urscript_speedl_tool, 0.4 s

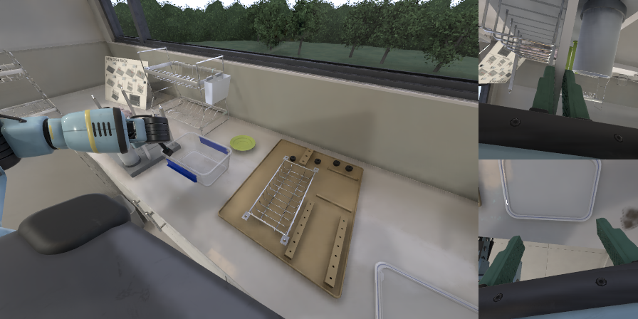R 456 246 -23, 0 100 0, 97 0 -26, 90. L -385 360 508, -69 50 52, -61 0 -80, 11. Base. Head 26 43. Camera 1353, 0 68 73, 100 0 0

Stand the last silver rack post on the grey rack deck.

speedl(in_tool([0.000, 0.000, 0.000, 0.00, 0.00, 0.00]), a=5) # right
rq_move(48) # right
speedl(in_tool([-0.001, -0.001, 0.001, 0.00, 0.00, 0.00]), a=5) # left
rq_move(190) # left
set_base([0.000, 0.000, 0.000])
set_head([0.00, 0.00])
